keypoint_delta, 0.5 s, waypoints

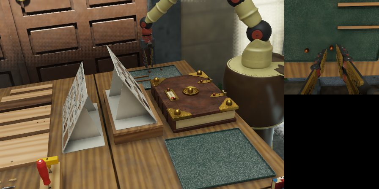R -14 795 1957, 0 100 0, -97 0 -22, 26. Base. Camera 1720, -3 46 89, 100 7 0

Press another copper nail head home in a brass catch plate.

R500534502 B500500500
